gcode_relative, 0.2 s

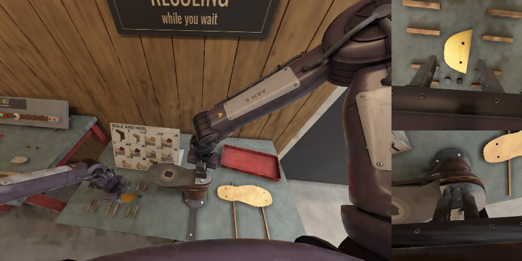R 389 -51 272, 0 0 -100, -34 -94 0, 16. L 382 360 56, 0 0 -100, 99 -17 0, 62. Base. Camera 135 -4 800, 68 -5 -74, -7 -100 0

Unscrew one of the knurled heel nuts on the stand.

T1 G91 G1 X0.0 Y0.0 Z0.0 A0.0 B0.0 C4.1 S31.4
